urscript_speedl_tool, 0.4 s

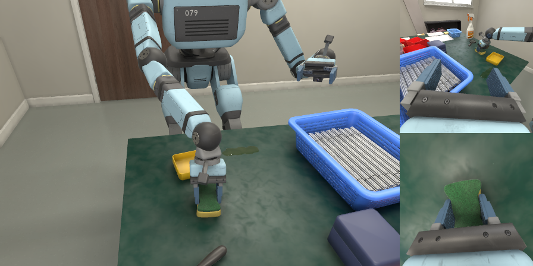R 25 576 526, 2 93 -37, -100 0 -6, 49. L 398 370 890, -50 7 -86, -85 13 50, 94. Camera 604, 0 57 82, 100 -1 0

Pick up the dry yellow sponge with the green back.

speedl(in_tool([0.007, 0.001, -0.018, 0.00, 0.00, 0.00]), a=5) # right
rq_move(127) # right
speedl(in_tool([0.000, 0.000, 0.000, 0.00, 0.00, 0.00]), a=5) # left
rq_move(0) # left
